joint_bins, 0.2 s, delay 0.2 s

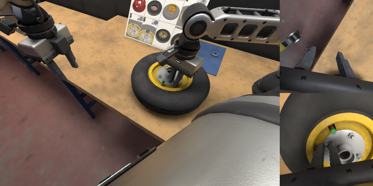R joints 48 86 -50 138 87 -91 -51, 285 -306 84, 0 0 -100, 98 21 0, 13. L joints 101 13 -95 81 -79 89 -71, 466 11 152, 0 0 -100, 65 -76 0, 50. Torso joints 352. Base. Head -32 54. Camera 102 -38 415, 50 -31 -81, -53 -85 0

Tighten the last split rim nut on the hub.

126 129 130 129 128 130 217 0 128 128 128 128 128 128 128 117 128 128 128 128 128 128
